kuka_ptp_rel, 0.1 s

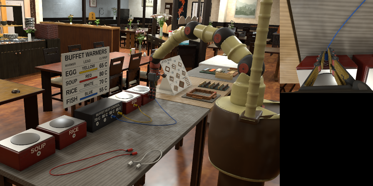R joints 22 55 19 54 0 52 -25, 743 -293 57, 0 0 -100, -5 100 0, 12. Torso joints 330. Base. Camera -243 1490 674, 50 -82 -28, -84 -53 4

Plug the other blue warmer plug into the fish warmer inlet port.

PTP_REL {A1 0.13, A2 -0.06, A3 0.03, A4 0.06, A5 0.41, A6 -0.02, A7 -0.23}
GRIP(27.5)
